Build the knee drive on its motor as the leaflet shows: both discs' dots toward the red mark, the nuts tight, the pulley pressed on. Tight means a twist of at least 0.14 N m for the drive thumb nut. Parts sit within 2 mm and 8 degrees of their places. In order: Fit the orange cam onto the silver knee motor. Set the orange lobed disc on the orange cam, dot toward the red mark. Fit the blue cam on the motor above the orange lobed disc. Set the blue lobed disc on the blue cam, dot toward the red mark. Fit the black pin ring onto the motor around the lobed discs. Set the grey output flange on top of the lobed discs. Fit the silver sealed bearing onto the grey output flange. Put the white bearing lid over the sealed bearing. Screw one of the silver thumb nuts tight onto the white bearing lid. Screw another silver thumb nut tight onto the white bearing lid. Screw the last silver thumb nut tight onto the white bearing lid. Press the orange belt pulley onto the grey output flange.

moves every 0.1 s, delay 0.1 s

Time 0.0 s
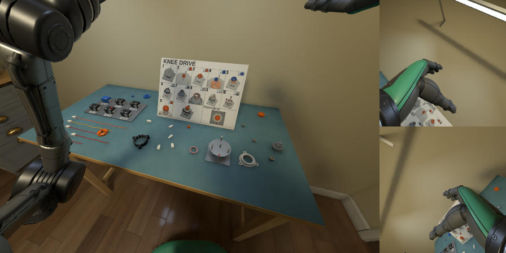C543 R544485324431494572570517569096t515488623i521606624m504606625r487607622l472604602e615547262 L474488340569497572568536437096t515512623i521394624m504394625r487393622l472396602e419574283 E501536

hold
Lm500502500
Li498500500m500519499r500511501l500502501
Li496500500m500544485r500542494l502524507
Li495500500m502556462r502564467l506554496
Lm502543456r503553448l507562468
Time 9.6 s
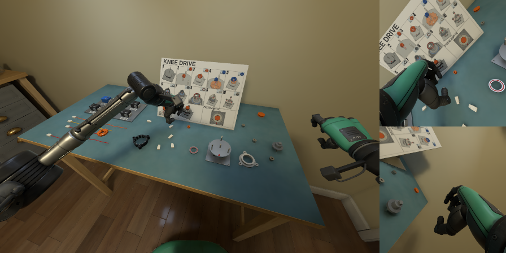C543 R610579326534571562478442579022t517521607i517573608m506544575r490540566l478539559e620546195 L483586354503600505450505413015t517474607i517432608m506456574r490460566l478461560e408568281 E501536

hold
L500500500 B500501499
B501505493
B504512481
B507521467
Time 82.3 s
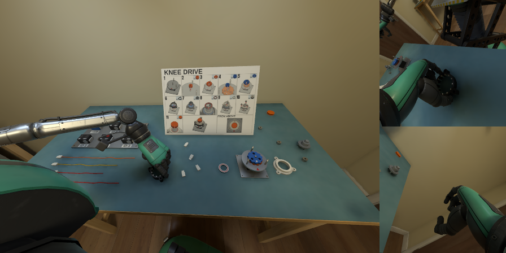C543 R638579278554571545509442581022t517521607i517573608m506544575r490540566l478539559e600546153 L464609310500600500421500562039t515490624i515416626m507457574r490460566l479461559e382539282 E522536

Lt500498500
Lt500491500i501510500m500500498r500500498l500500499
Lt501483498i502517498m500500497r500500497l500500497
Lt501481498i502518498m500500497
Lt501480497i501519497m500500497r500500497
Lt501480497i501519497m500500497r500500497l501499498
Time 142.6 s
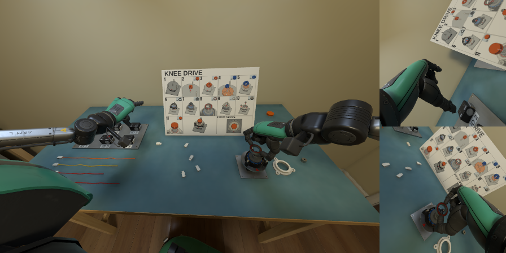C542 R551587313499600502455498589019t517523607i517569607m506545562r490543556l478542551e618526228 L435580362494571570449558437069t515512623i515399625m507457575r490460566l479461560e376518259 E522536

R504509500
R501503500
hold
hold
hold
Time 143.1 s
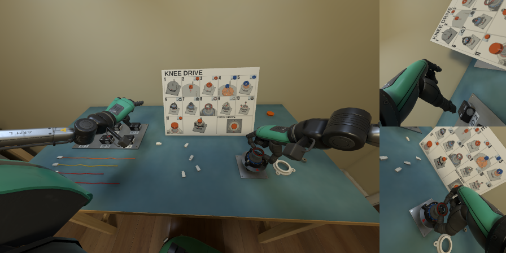C542 R553591313499600502455498589019t517523607i517569607m506545562r490543556l478542551e618528227 L435580362494571570449558437069t515512623i515399625m507457575r490460566l479461560e376518259 E522536

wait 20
R500501500
R500503500499500499500
R500504500498500498500
R500505500
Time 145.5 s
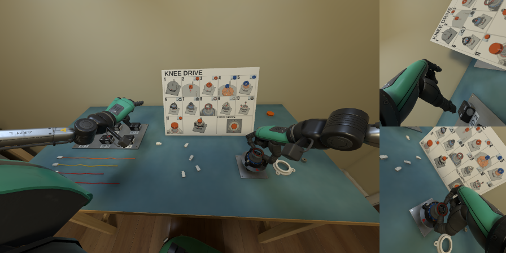C542 R553591313500600501455499589019t517523607i517569607m506545562r490543556l478542551e618528227 L435580362494571570449558437069t515512623i515399625m507457575r490460566l479461560e376518259 E522536

R500505500499500499500
R500505500
R500505500
R500505500
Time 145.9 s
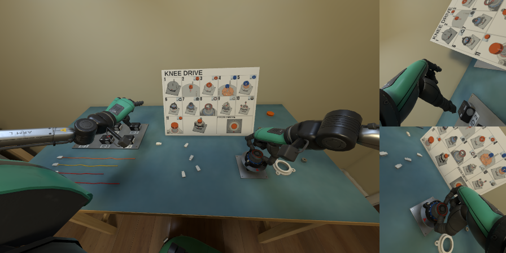C542 R553594314502600500455501589019t517523607i517569607m506545562r490543556l478542551e618528229 L435580362494571570449558437069t515512623i515399625m507457575r490460566l479461560e376518259 E522536

R500505500
R500505500
R500505499
R500504499
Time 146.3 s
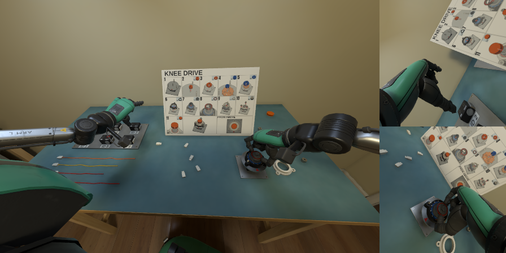C542 R553596314502600500455501589019t517523607i517569607m506545562r490543556l478542551e618529229 L435580362494571570449558437069t515512623i515399625m507457575r490460566l479461560e376518259 E522536

R500503500
R500503500e500497501
R500503500
R500504500
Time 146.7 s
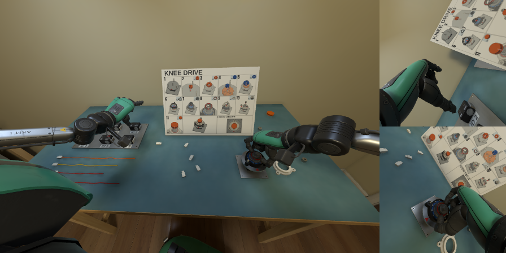C542 R553597314502600500455501589019t517523606i517569607m506545562r490544556l478542551e618529229 L435580362494571570449558437069t515512623i515399625m507457575r490460566l479461560e376518259 E522536

R500500500500500500500 L500500500
L500501500
Rt500506498
Ri501494499
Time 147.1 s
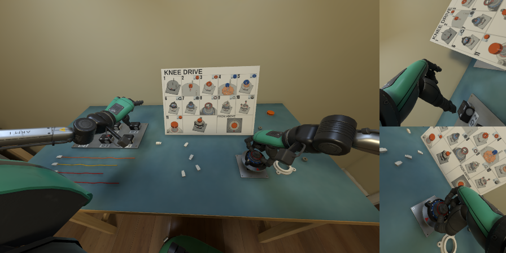C543 R553597313501600500455501589017t517524607i517567607m506545562r490544556l478542551e618528229 L435580362494571570449558437069t515512623i515399625m507457575r490460566l479461560e376517258 E522536

hold
hold
hold
hold
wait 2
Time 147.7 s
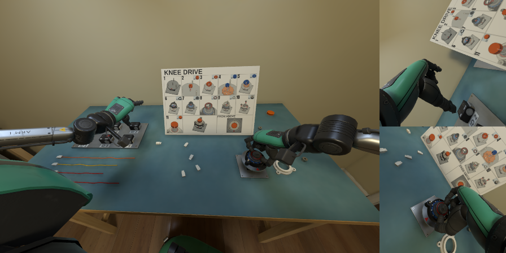C543 R553596313501600500455500589018t517524607i517569608m506545562r490544556l478542551e618528229 L435580362494571570449558437069t515512623i515399625m507457575r490460566l479461560e376517258 E522536

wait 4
Rt500503499i500496499
R500500499t500501500i500499500
Rt500499500i500501500
Rt500498500i500501500
Rt500497500i500502500
Rt500497500i500503500
Rt500496500i500504500
Rt500498500
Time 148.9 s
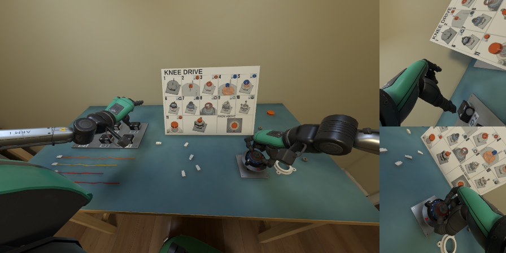C543 R553596313501600500455501589023t517520607i517571607m506545562r490544556l478542551e618528229 L435580362494571570449558437069t515512623i515399625m507457575r490460566l479461560e376517258 E522536

Ri499503501
Ri499501500m500499505r500500503l500499503
Rm500498507r500498505
Rt499501499m500498508r500497507l500498506
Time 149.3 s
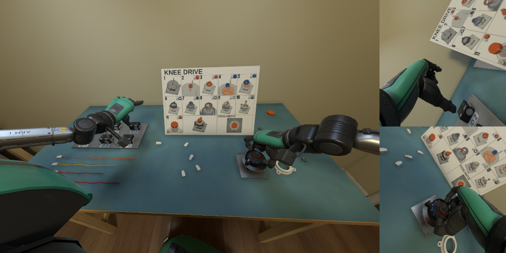C543 R553596313501600500455501589026t517518607i516575608m506545563r490544556l478541552e618528229 L435580362494571570449558437069t515512623i515399625m507457575r490460566l479461560e376517258 E522536

Rm500500506r500499504
Rm500501505r500500502l500500503
Rr500500502l501500502
Rm500500502r500500502
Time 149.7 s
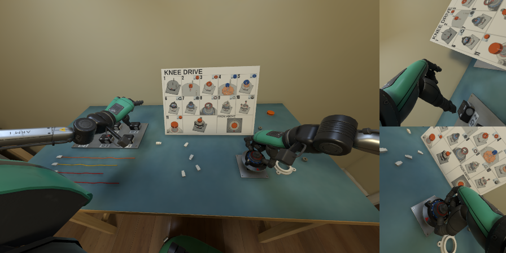C543 R553596313502600500455501589025t516519606i516575608m506543572r490542562l478540557e618528229 L435580362494571570449558437069t515512623i515399625m507457575r490460566l479461560e376517258 E522536

Rr500500502
Rr500500502l500499501
hold
Rr500499501l500500501
Rr500499501
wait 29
R500491500
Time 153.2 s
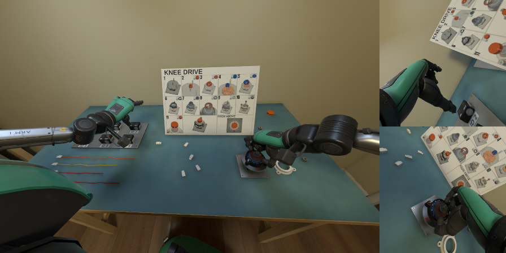C543 R553596313502600500455501589025t516519606i516575608m506543574r490540566l479539560e618528229 L435580362494571570449558437069t515512623i515399625m507457575r490460566l479461560e376517258 E522536

R502482500t500497501i500503500
R511473499501500499500t499492507i499508507
R524471498502498500500t499492507
R541488497502493500500i499505505
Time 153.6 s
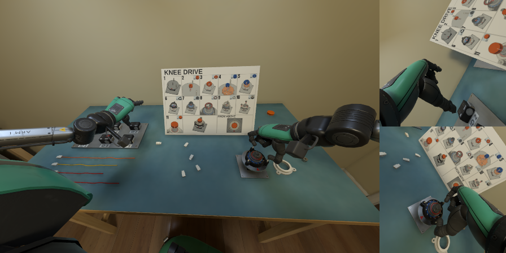C543 R555590313502600501455500589029t516516608i516578609m506543574r490540566l479539560e618526226 L435580362494571570449558437069t515512623i515399625m507457575r490460566l479461560e376517258 E522536

R553511496502488501500
R550528497499487501500
R539534499497488501500e501511497
R523529500497491501500
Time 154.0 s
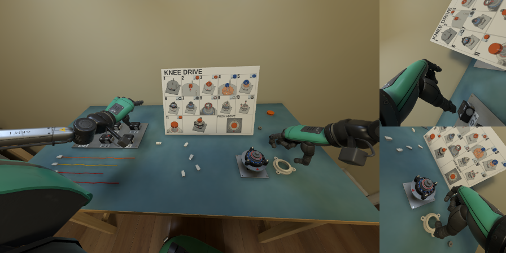C543 R576594312501600502441499581037t515511613i515583614m506543574r490540566l479539560e621531215 L435580362494571570449558437069t515512623i515399625m507457575r490460566l479461560e376517259 E522536

R511521500
R504511499
hold
hold
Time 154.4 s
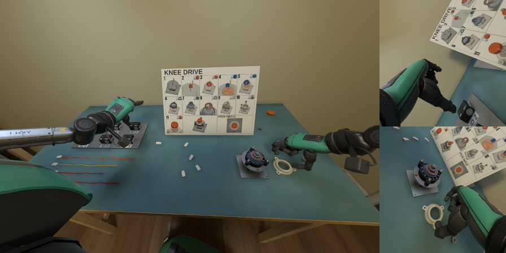C543 R581601311500600500437500577037t515511613i515583614m506543574r490540566l479539560e621534216 L435580362494571570449558437069t515512623i515399625m507457575r490460566l479461560e376517258 E522536

hold
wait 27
R500501500
R500503500
R500505500
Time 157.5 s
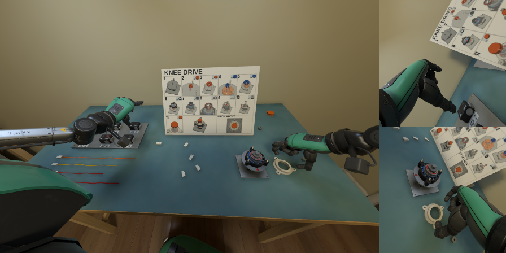C543 R581601311500600500437500578037t515511613i515583614m506543574r490540566l479539560e621534216 L435580362494571570449558437069t515512623i515399625m507457575r490460566l479461560e376518258 E522536

R500505500
R500505500
R500505500
R500505499
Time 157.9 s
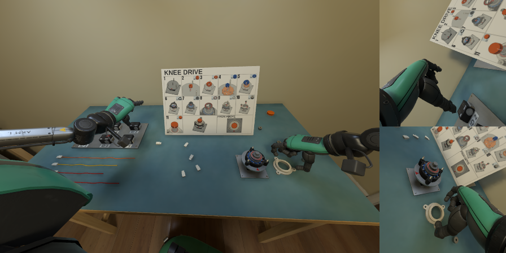C543 R581603312500600500437500578037t515511613i515583614m506543574r490540566l479539560e621534217 L435580362494571570449558437069t515512623i515399625m507457575r490460566l479461560e376517258 E522536

R500505499
R500505500
R500505500
R500505500
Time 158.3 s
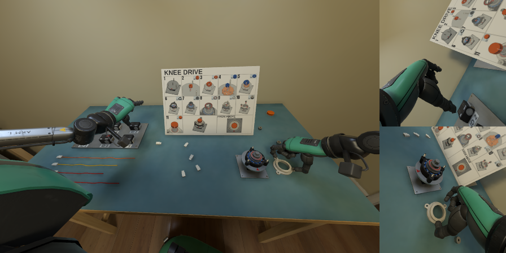C543 R581606311500600500437500578037t515511613i515583614m506543574r490540566l479539560e621535217 L435580362494571570449558437069t515512623i515399625m507457575r490460566l479461560e376517258 E522536

R500505500
R500505500
R500505500
R500504500
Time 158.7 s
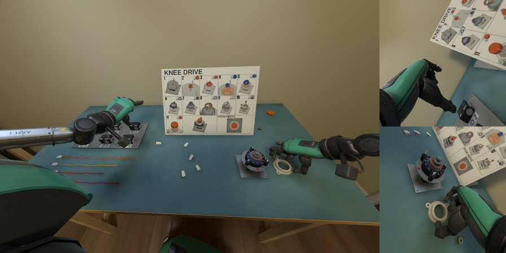C543 R581608311500600500437500578037t515511613i515583614m506543574r490540566l479539560e621536217 L435580362494571570449558437069t515512623i515399625m507457575r490460566l479461560e376517258 E522536

R500504500
R500505500
R500505500
R500505499
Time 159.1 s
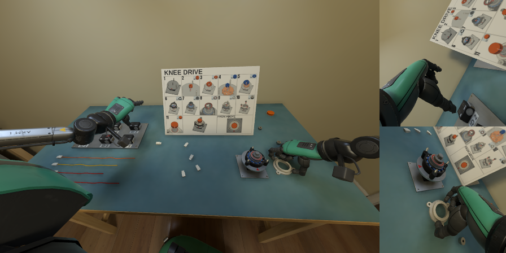C543 R581610312500600500437500578037t515511613i515583614m506543574r490540566l479539560e621537218 L435580362494571570449558437069t515512623i515399625m507457575r490460566l479461560e376518258 E522536

R500499500
hold
R500499500
hold
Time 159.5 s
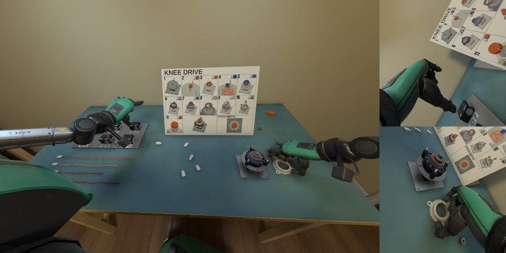C543 R581610312500600500437500578038t515511613i515583614m506543574r490540566l479539560e621537218 L435580362494571570449558437069t515512623i515399625m507457575r490460566l479461560e376517258 E522536

hold
hold
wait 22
R500501500500501500500t500502497i500498497
R499502500t500504500i500497500r500500499l500500499
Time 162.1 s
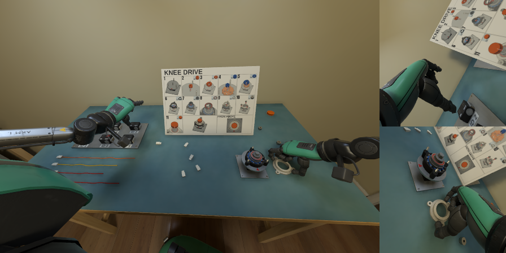C543 R581610312500600500437500578038t515511613i515583614m506543574r490540566l479539560e621537218 L435580362494571570449558437069t515512623i515399625m507457575r490460566l479461560e376517258 E522536

R499503500t500502497i500498497r500499500
Rt500502500i500498500
R500502500t501505500i501495499m500500498r500500499l501500499
R500502500m500500497r500500497l501500498
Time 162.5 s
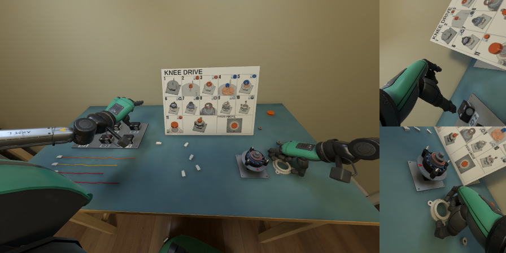C543 R581611312500600500438500578035t515512611i515581612m506543574r490540566l478539559e621537218 L435580362494571570449558437069t515512623i515399625m507457575r490460566l479461560e376518259 E522536

Rt501505499i501495499m500500497l501500497
Rm500500497r500500497
Rm500500497r500501498l500501498
Rt500505499r500501498
Rt500506499i500495499m500500498r500501498l500501498
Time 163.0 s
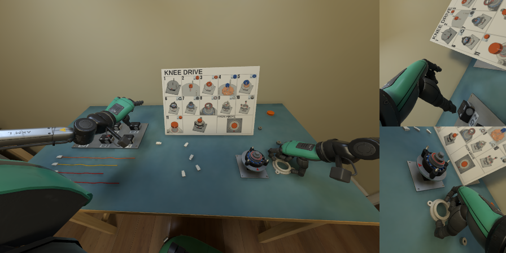C543 R581611312500600500438500578034t515512611i515579611m506544569r490540562l479540555e621537218 L435580362494571570449558437069t515512623i515399625m507457575r490460566l479461560e376518259 E522536

Rt501507500i501494499m500501498r500501498
Rt501506500i501495499m500501498r500501498l500500498
Rt501505500i501496500m500500499
hold
Ri500496499m500500501r500500501l500500501
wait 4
R500500500
R499491501
R498479505
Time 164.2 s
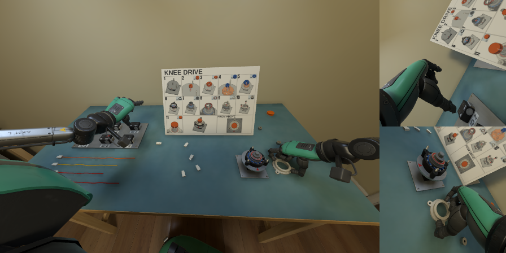C543 R581611312500600500438500578034t515513611i515580611m506544568r490541560l478540554e621537218 L435580362494571570449558437069t515512623i515399625m507457575r490460566l479461560e376518258 E522536

R495464512500501500500t500506499i501495499
R490454518500502500500i501494499m500500499r500500499
R483452520499505500500t500507499m500500498r500501498l500500499e495481518
R474456518499507500500t500508499i501493499e494477518
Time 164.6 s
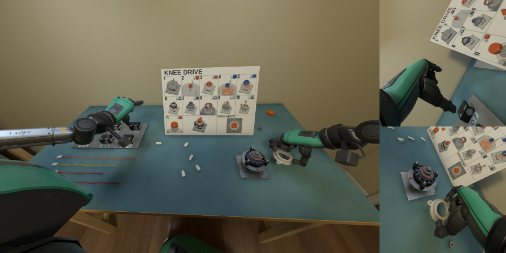C543 R579598316500600500439500579034t515513611i515580611m506544568r490541560l478540554e620533220 L435580362494571570449558437069t515512623i515399625m507457575r490460566l479461560e376517258 E522536

R462467511500509500500t500509498i501492498m500500498r499501498l500501498
R454481502500511500500
R456499490500510499500t501509498i501491498m500500498r500501498l500501498
R464513482500508500500
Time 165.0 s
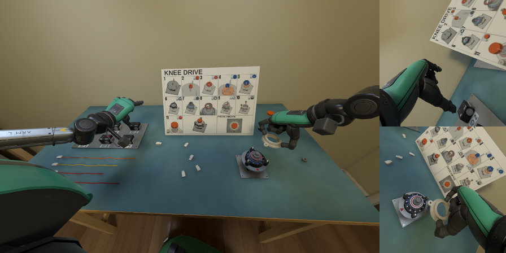C543 R567584321500600499447500585034t515513611i515580611m506544565r490542558l478541553e618525228 L435580362494571570449558437069t515512623i515399625m507457575r490460566l479461560e376518258 E522536

R477517481
R488514486
R496507492500501500500
R499502497m500501499r499500499
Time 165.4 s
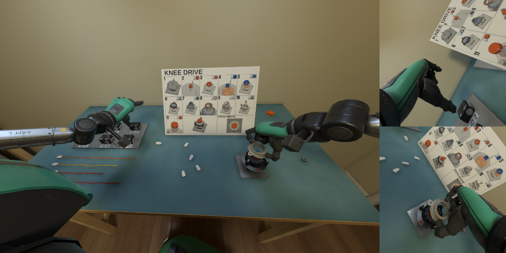C543 R553589314500600499455500589034t515513611i515580611m506544564r490543557l478542551e617526229 L435580362494571570449558437069t515512623i515399625m507457575r490460566l479461560e376518259 E522536

R500500500500500500500
hold
hold
hold
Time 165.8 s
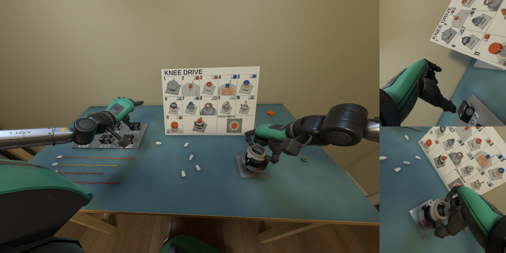C543 R553590314500600499456500590034t515513611i515580611m506545563r489543556l478542551e618526229 L435580362494571570449558437069t515512623i515399625m507457575r490460566l479461560e376518258 E522536

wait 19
R500500499501500499500
R500502498502501497500
R500503497503501495500e499496501
R500503497503501494500
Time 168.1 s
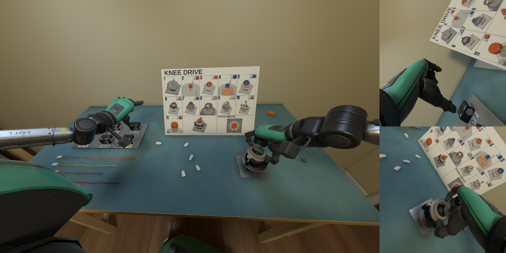C543 R553591313503600501456500590034t515513611i515580611m506545563r489543556l478542551e618526228 L435580362494571570449558437069t515512623i515399625m507457575r490460566l479461560e376518258 E522536

R500504498503501495500
R501504500
R501505501
R500505501
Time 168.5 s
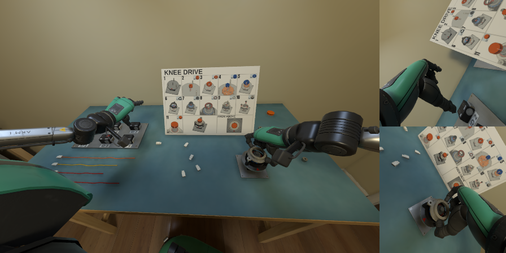C543 R553592313508600504457500590034t515513611i515580611m506545563r489543556l478542551e617525229 L435580362494571570449558437069t515512623i515399625m507457575r490460566l479461560e376517258 E522536

R500505500
R500503499
R500502499
hold
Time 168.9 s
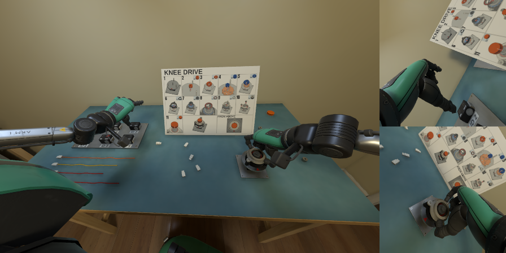C543 R553594313508600504457500590034t515514611i515580611m506545563r489543556l478542551e617526229 L435580362494571570449558437069t515512623i515399625m507457575r490460566l479461560e376517258 E522536

R499502500
R500502500
R500502500
R500502500
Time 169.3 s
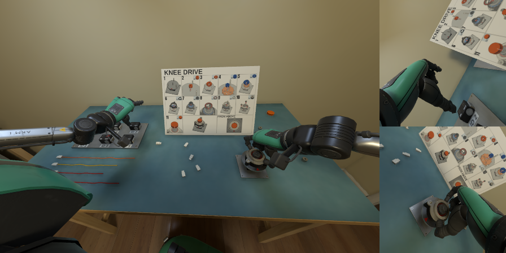C543 R553595313508600504457500590034t515514611i515580611m506545563r489543556l478542551e617526230 L435580362494571570449558437069t515512623i515399625m507457575r490460566l479461560e376517258 E522536

R500503500
R500503500
R500504499
hold
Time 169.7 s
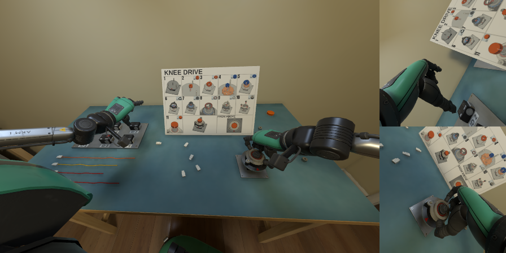C543 R553596313508600505457499590034t515513611i515580611m506545563r489543556l478542551e617527230 L435580362494571570449558437069t515512623i515399625m507457575r490460566l479461560e376518259 E522536

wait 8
Rt500509499
R500502499t500504500i501496500
R500501499t500500501i500500501
R501500500t500499502i500501502
R501499500i500502503
R500498500t499497504i500503505
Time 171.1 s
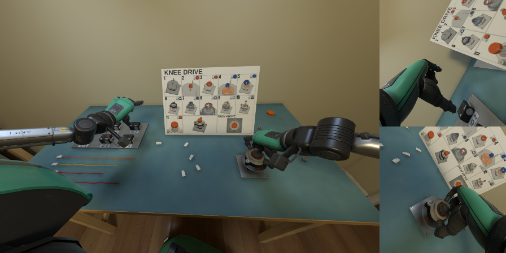C543 R553595313508600505457499590035t515513611i515580612m506545563r489543556l478542551e617527230 L435580362494571570449558437069t515512623i515399625m507457575r490460566l479461560e376517258 E522536

R500498500t500498503
R500498499t500498503i500501503
Rt501499501i500500501
hold
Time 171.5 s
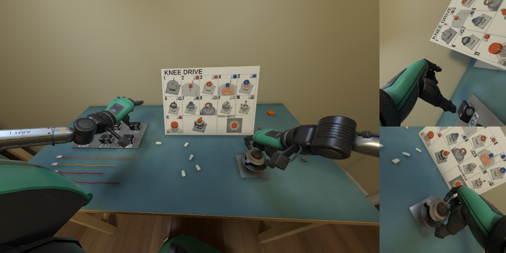C543 R553595313508600504457500590039t514510615i515583617m506545563r489543556l478542551e617526229 L435580362494571570449558437069t515512623i515399625m507457575r490460566l479461560e376517258 E522536

Ri500500499
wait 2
Rm500499502r500499501l500499501
Rm500499505r500500503l500500503
Ri500501500m500500506r500499504l501498505
Rm500500506r500498507l501499503
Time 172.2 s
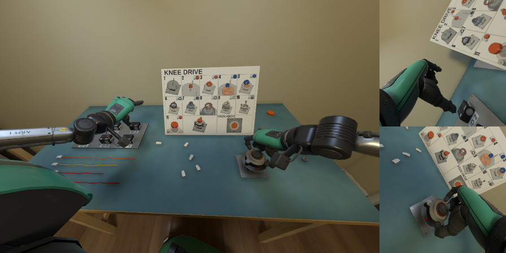C543 R553595313508600504457500590039t515510615i515583616m506544565r490542557l478541552e617526229 L435580362494571570449558437069t515512623i515399625m507457575r490460566l479461560e376517258 E522536

Rm500500506l501498504
Rm500499505r500499504
Rt500499500l501499503
Rr500500502
